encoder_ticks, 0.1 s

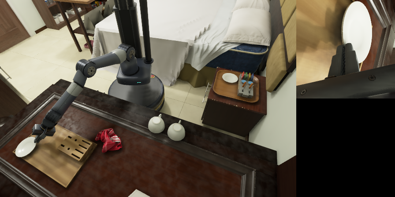R joints 31 81 28 -44 31 -32, 721 -489 152, 41 -66 -63, 33 -54 78, 3. Torso joints 165. Base. Camera 1096 300 996, -65 -11 -75, -8 99 -8
2400,2967,2363,1550,2404,1680,3,165,0,0,2048

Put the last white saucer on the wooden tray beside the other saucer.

2394,2942,2430,1406,2360,1825,0,165,0,0,2048
